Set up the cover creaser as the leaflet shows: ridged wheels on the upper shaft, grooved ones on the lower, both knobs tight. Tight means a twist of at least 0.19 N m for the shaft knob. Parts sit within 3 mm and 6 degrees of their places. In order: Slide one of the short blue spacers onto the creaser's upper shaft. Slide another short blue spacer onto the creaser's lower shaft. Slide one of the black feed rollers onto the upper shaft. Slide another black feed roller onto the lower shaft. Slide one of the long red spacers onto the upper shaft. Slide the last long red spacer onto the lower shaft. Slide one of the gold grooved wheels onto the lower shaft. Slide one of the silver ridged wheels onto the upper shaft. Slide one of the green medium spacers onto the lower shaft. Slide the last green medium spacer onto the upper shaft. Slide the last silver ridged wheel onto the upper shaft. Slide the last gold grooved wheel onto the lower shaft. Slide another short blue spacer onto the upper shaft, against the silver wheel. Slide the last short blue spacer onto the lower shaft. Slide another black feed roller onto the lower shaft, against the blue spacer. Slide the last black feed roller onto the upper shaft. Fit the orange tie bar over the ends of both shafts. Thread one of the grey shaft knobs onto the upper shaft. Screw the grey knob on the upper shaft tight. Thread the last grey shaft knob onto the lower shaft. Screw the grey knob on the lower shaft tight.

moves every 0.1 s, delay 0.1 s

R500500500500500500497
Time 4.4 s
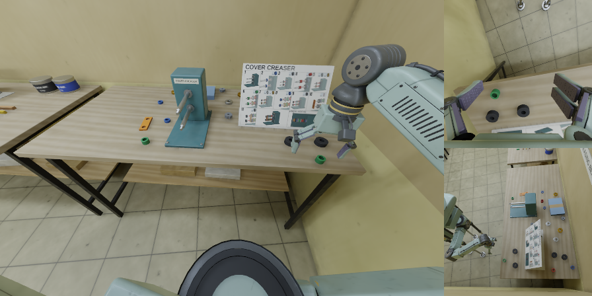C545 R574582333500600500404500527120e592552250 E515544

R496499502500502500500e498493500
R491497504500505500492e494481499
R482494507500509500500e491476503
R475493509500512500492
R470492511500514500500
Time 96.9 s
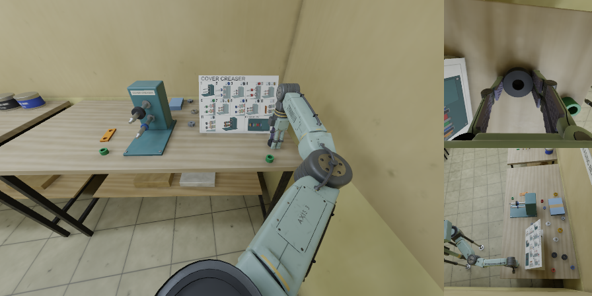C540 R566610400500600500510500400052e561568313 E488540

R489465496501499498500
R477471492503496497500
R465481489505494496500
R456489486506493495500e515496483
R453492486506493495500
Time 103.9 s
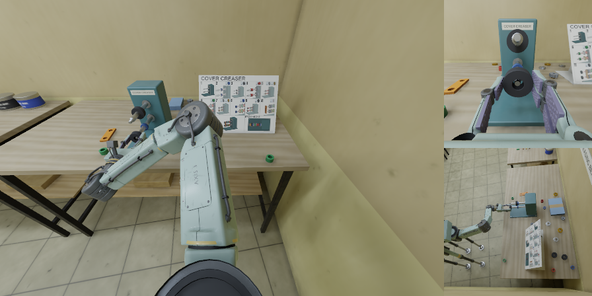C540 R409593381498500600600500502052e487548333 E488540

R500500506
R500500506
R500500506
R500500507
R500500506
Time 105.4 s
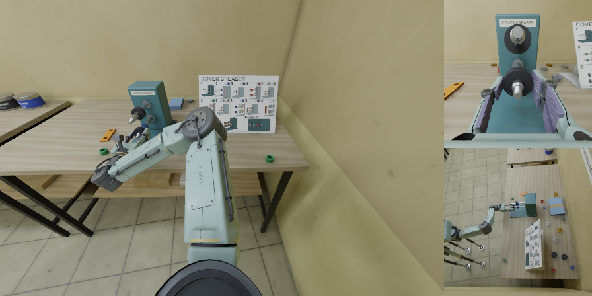C540 R409594391498500600600501502052e490553335 E488540

R500499506
R500499505
R500500505
R500499506
R500500506
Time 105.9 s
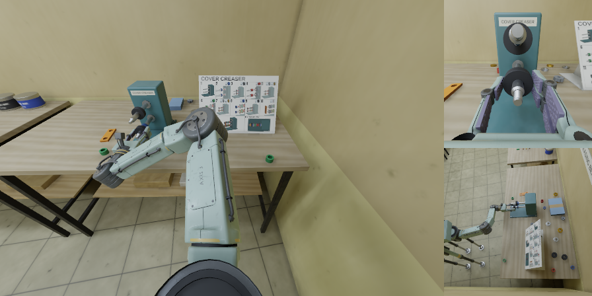C540 R409594394498500600600500502052e491553335 E488540

R501500506
R501500506
R501499506
R501500507
R501500507
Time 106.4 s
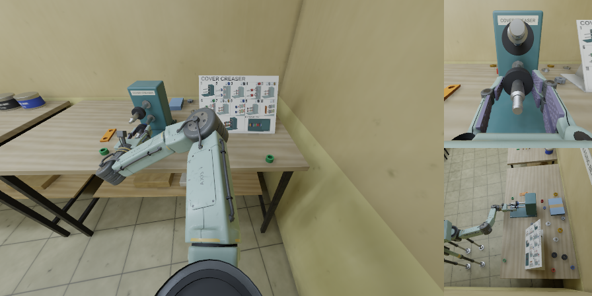C540 R409594397498500600600500502052e491554335 E488540

R501500507
R501500506
R501500507
R501500507
R501501507
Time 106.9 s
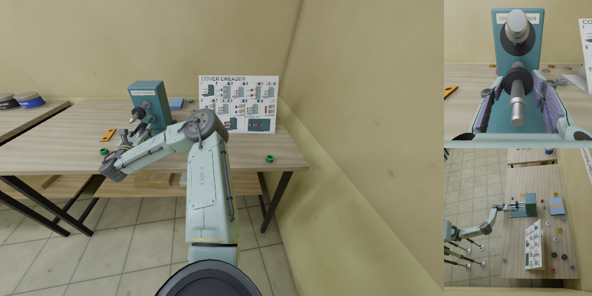C540 R409594400498500600600501502052e491554336 E488540

R501501506
R501500505
hold
hold
R501500501500501500522
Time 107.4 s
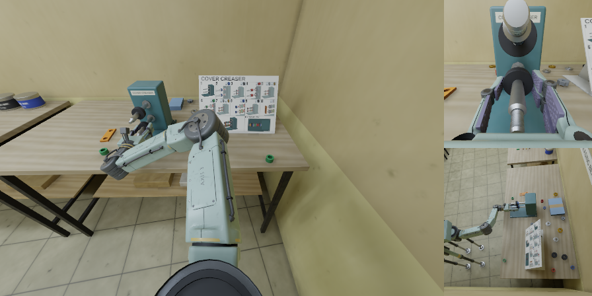C540 R409594402498500600600501502052e491555336 E488540

hold
hold
hold
R499501499
hold
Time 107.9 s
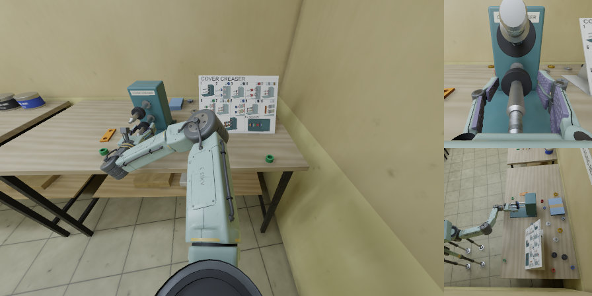C540 R409594402499500600600501501074e491555336 E488540

hold
hold
R500500492
R500499483
R501498473
R501498466e498493498
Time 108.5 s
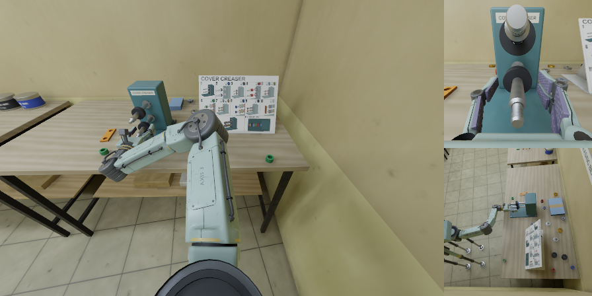C540 R409594397498500600600500502074e491554336 E488540

R500499462
R499499462
R500500463
R501500464
R501500471
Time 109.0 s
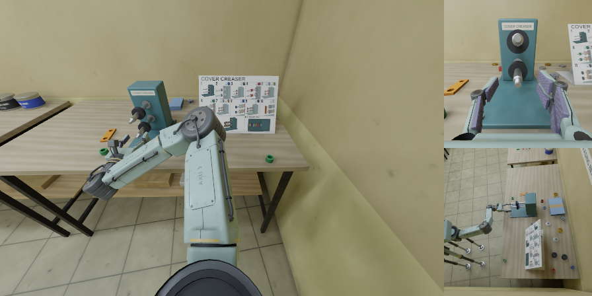C540 R409593378498500600600500502074e489553335 E488540

R500500482
R500501491
hold
hold
hold
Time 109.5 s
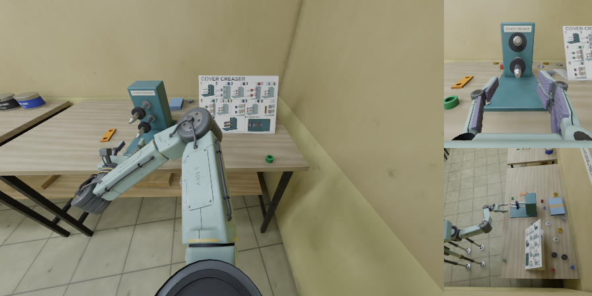C540 R409594371498500600600501502074e487553335 E488540

R500497500e499493498
R500491500e499487498
R500483500e500482499
R500481500e501481501
R500485500e500484501
R500492500
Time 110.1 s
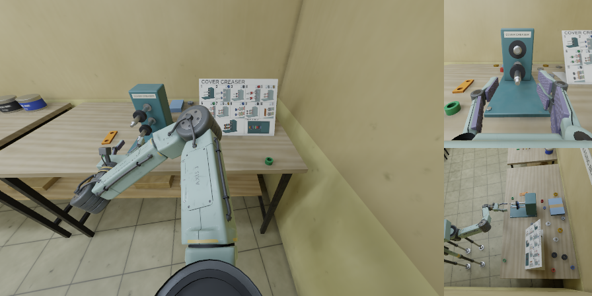C540 R409593371498500600600501502074e487552335 E488540

R500498500
hold
hold
hold
R509496499498501502500
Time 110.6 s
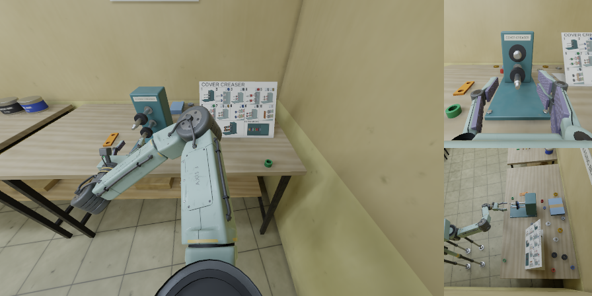C540 R409593371498500600600501502074e487552334 E488540

R520492499495502504500
R533486498491503507500
R540482497489504509500
R544479497488505511500
R543479498488505511503
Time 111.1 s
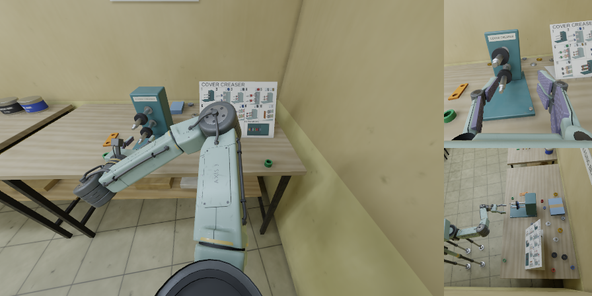C540 R425586370503515599599513495074e506548334 E488540

R541478501488505511500e551494489
R538479504488505510495
R535478508488506510500
R533478512488506511491
R529478514488505511500
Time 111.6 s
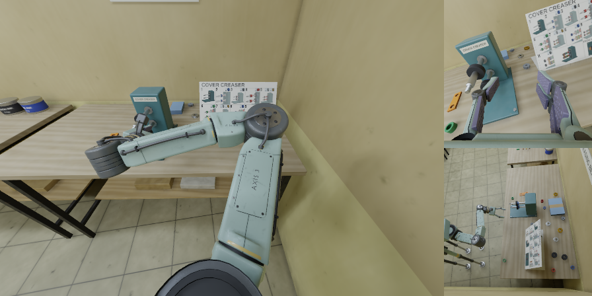C540 R444575372507537593594529482068e530548328 E488540

R527478515488505511500
R526478515488505510500
R527479515488506510496
R528479516488506511500
R528480516488505511497e516504492
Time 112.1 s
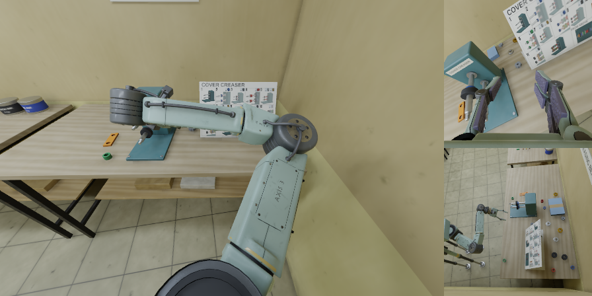C540 R460563381505560580584541464063e542553323 E488540

R528480515489505510500
R528479515489505510500
R528480515488505510500
R527480515488505511495e506494493
R527479515488506511500
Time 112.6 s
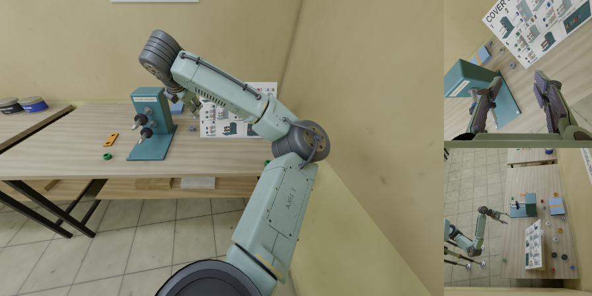C540 R473554388499575567573546449058e547553320 E488540

R527477515489506510496
R526478515489505510500
R526479515489505510500
R520483511491504508500e495490499
R513490507494502505500
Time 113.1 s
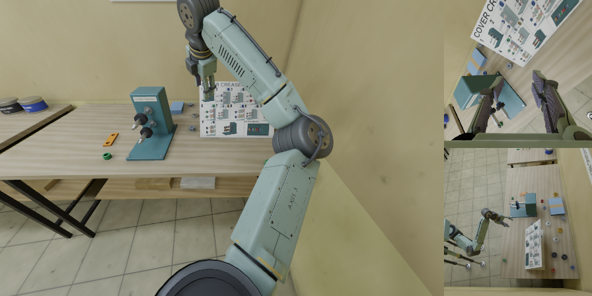C540 R486542395490586550559546433054e545548320 E488540

R505496503498501502500
hold
hold
hold
hold
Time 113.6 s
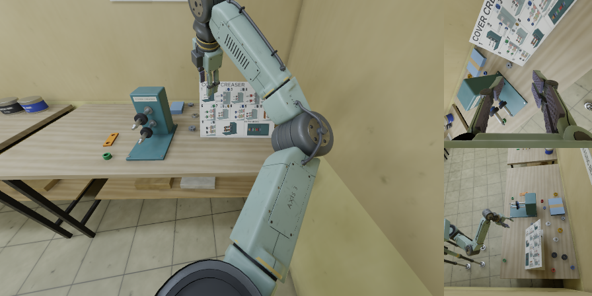C540 R487542396489586549558546432054e545547320 E488540

B505498498
B514495495
B526491492
B536487488
B545483485
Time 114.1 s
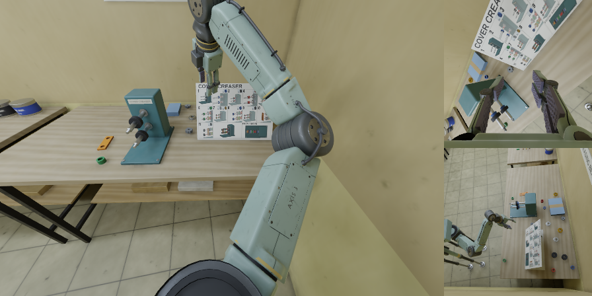C540 R487542396489586549558546432054e544547317 E488540

B552481483
B559478481
B562477479
B566475477
B565475478
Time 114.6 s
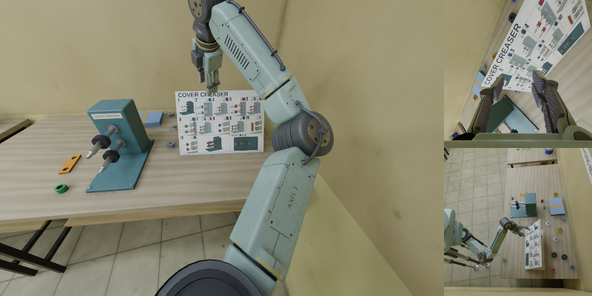C540 R487542396489586549558546432054e545547319 E488540

B564475479
B563476479
B558479480
B552481482
B545483485
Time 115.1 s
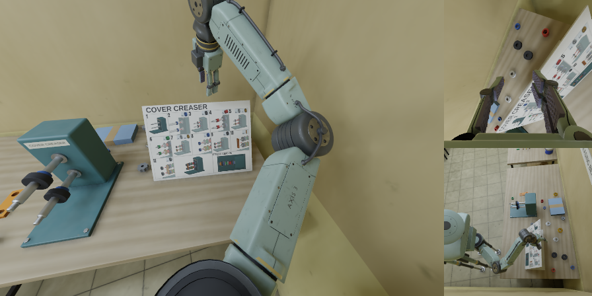C540 R487542396489586549558546432054e545547319 E488540

B536486488
B526491492
B515495495
hold
hold
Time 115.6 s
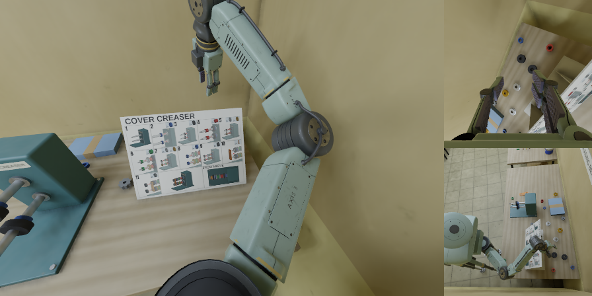C540 R487542396489586549558546432054e545547319 E488540

hold
hold
hold
hold
hold
hold
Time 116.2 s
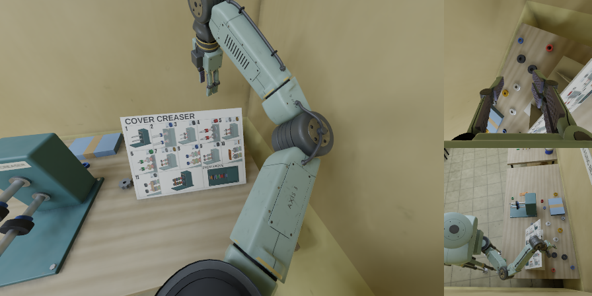C540 R487542396489586549558546432054e545547319 E488540

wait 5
B505501500
B517503500
B534505500
B548507501
B556509501
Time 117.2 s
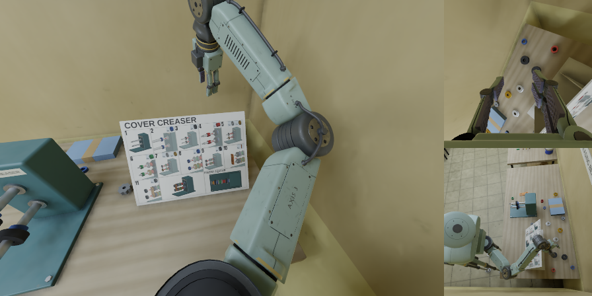C540 R487542396489586549558546433054e545548320 E488540

B558509501
B554509501
B544507501
B531505500
B514502500
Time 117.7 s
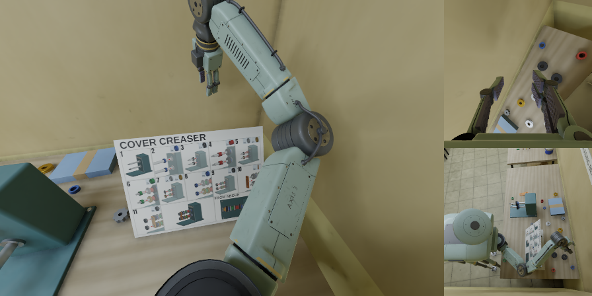C540 R487542396489587549558545432054e545547319 E488540

hold
hold
hold
hold
hold
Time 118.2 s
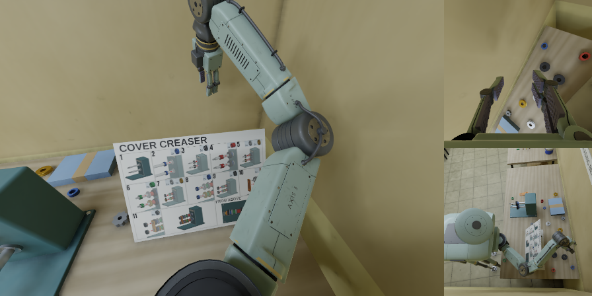C540 R487542396489586549558546432054e545547319 E488540

hold
hold
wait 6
R500501500
R501505500499500499500
R504513500498499497500e505497495
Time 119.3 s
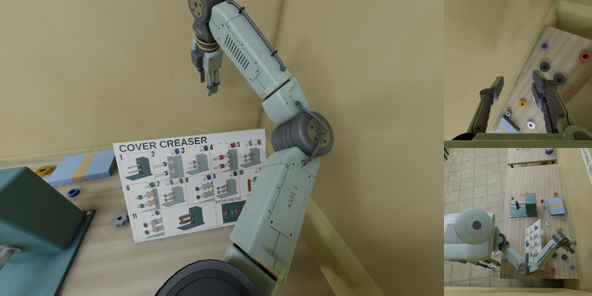C540 R487542396490587549558545432054e545548320 E488540

R508524500496498495500e510493489
R514537499493498494500e515491485
R521549497490498493500e517491483
R528558493487499494500e519489479
R537566488485500495500e520489476
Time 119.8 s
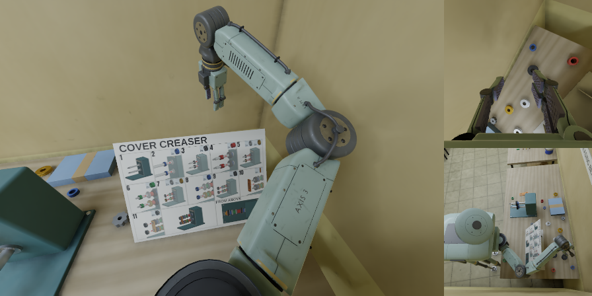C540 R496563395498593536564529429054e552543312 E488540

R544567483484503497500e520489474
R549568477483505498500e519489474
R548561474484506500500e516490475
R545553472485507502500e513491477
R540544473488507503500e511493480
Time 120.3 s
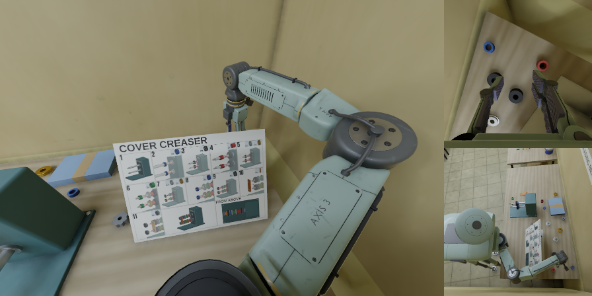C540 R519596383502600509558506419054e561538299 E488540

R530531478491506502500e508494485
R518519486495504501500
R506507495e500498497
R501502499499501500500
hold
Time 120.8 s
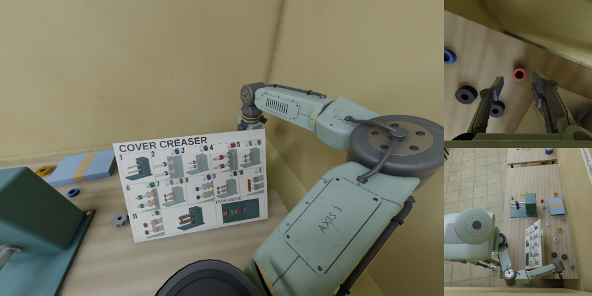C540 R528605377500600500553500415054e563536294 E488540

hold
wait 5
R500502499
R500506499e506509501
R501510499
R502512499e508515501
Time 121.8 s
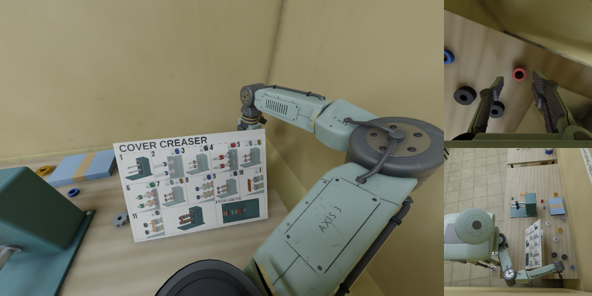C540 R528607377500600500552500415054e565540295 E488540

R501513499
R500514499e507517502
R500514500
R500513499e507517502
R500509500
